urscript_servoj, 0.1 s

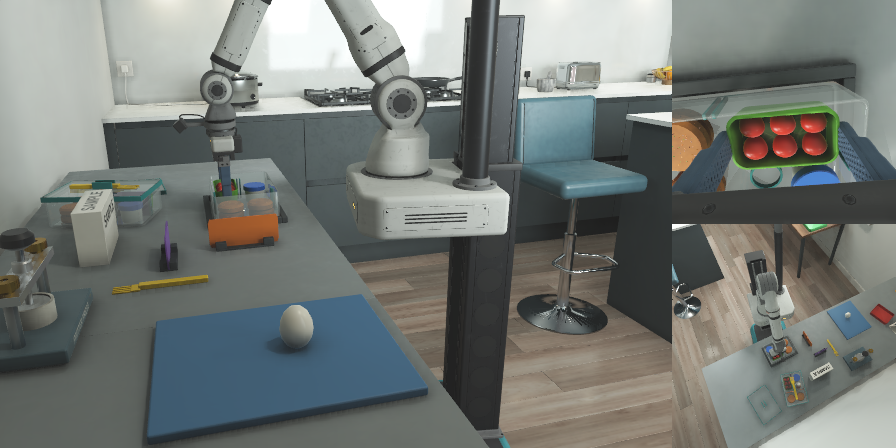R joints 2 24 129 -11 27 -2, 458 -32 57, 1 -9 -100, 18 -98 9, 89. Torso joints 552. Base. Camera 291 1267 383, -7 -95 -32, -100 7 -2
servoj([0.0311, 0.4170, 2.2569, -0.1970, 0.4665, -0.0367])
rq_move(48)
set_torso([0.552])
set_base([0.000, 0.000, 0.0000])

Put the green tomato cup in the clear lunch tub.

servoj([0.0339, 0.4258, 2.2554, -0.2003, 0.4592, -0.0362])
rq_move(51)
set_base([0.000, 0.000, 0.0004])
